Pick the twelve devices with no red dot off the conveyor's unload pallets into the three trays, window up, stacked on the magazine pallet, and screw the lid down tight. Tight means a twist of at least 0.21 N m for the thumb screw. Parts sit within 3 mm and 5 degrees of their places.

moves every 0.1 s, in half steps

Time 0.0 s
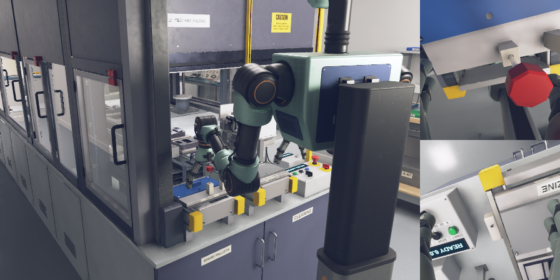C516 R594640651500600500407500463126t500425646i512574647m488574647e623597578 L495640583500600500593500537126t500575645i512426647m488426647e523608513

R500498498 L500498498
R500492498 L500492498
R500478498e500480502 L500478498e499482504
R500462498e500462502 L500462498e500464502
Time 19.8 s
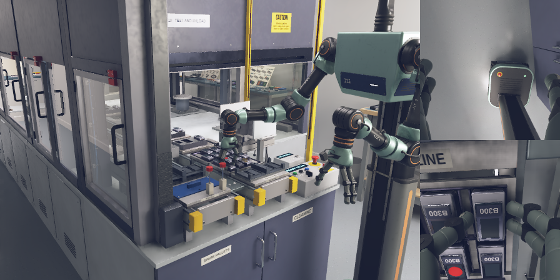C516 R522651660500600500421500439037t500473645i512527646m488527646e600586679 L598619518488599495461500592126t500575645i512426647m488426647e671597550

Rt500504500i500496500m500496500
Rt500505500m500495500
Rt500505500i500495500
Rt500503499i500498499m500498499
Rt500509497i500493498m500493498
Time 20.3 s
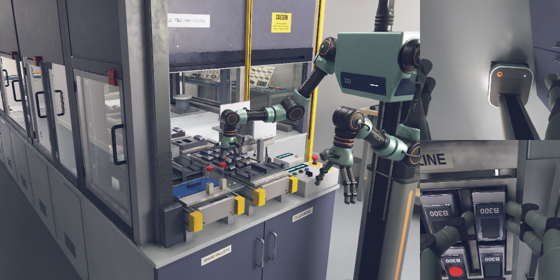C516 R522651660500600500421500439033t500475646i512525647m488525647e600586679 L598619518488599495461500592126t500575645i512426647m488426647e671597550

Rt500515494i500489496m500489496
R502494500t500516494i500488496m500488496
R502472498t500516495i500487497m500487497
R505448495
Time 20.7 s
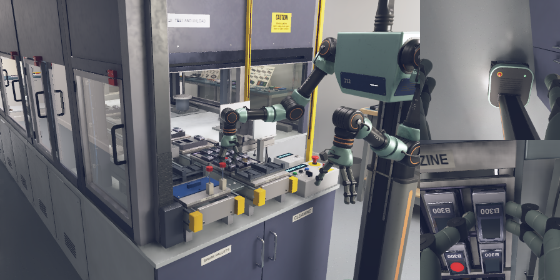C516 R522648660500600500421500439031t500476645i512524646m488524646e600586680 L598619518488599495461500592126t500575645i512426647m488426647e670597550

R521440470
R540446441m500487496
R553466418
R558482408502500500500
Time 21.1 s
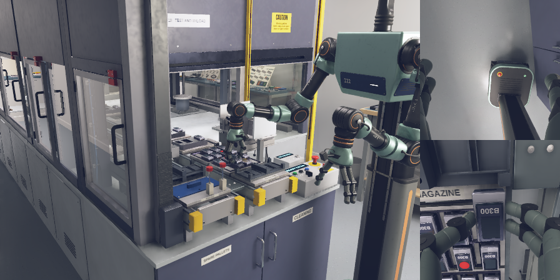C516 R530639647499600500421499439031t500476645i512524647m488524646e604589677 L598619518488599494461501592126t500575645i512426647m488426647e670597550

R560496407
R554504416
R538524443
R515536477
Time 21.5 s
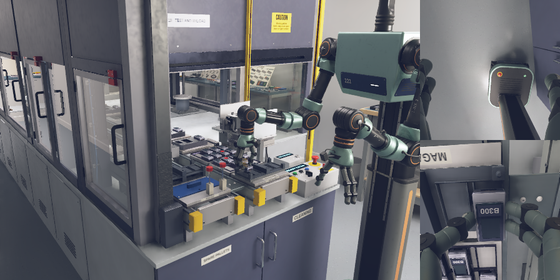C516 R540642633499600501421500439031t500476645i512524647m488524646e613594662 L598620518488599495461500592126t500575645i512426647m488426647e670597550

R505530495
R502514500
hold
hold
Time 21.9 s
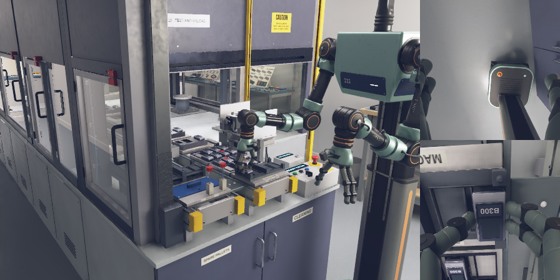C516 R540645632500600501421500439031t500476645i512524647m488524646e614594661 L598619518488599495461500592126t500575645i512426647m488426647e670597550

hold
R504510501498500500500
R503520503
R503516503
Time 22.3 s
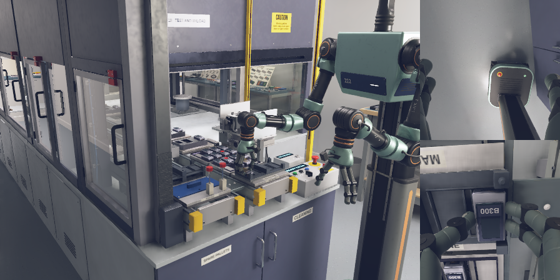C516 R540648633500600500421500439031t500476645i512524647m488524646e614594662 L598619518488599495461500592126t500575645i512426647m488426647e670597550

hold
R502500500
hold
Rt500512496i500491497m500491497
Rt500504499i500497499m500497499
R502498500t500499500i500501500m500501500
R502496500t500498500i500502500m500502500
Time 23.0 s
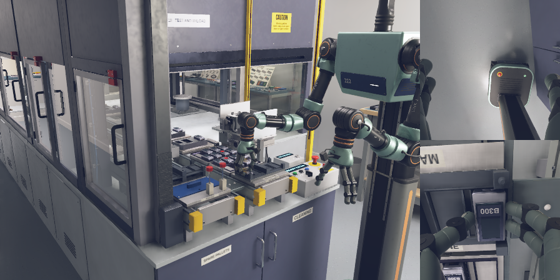C516 R540648633500600500421500439033t500475645i512525646m488525646e614594662 L598619518488599495461500592126t500575645i512426647m488426647e670597550

R502492500t500497500i500502500m500502500
R503470503t500498500
R501450513
R495458548
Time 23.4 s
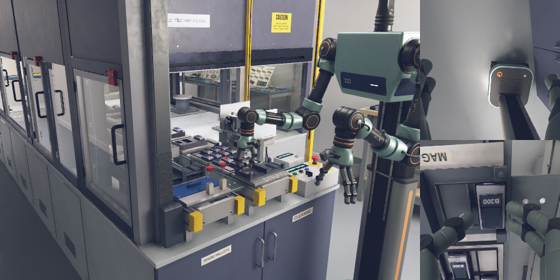C516 R540641634500600500421499439037t500473645i512527646m488527646e613594663 L598619518488599495461500592126t500575645i512426647m488426647e670597550

R490478588
R487492612
R487498614t500499500
R487500612
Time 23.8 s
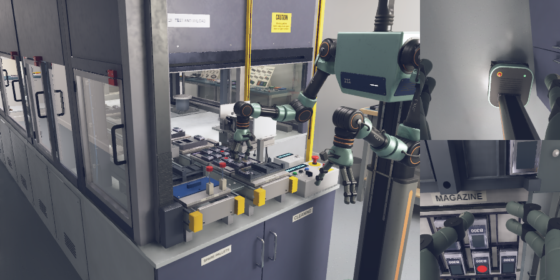C516 R537640657500600500421500439037t500472645i512527646m488527646e611589684 L598619518488599495461500592126t500575645i512426647m488426647e671597549

R487498610
R488500608
R489502610
R487502612
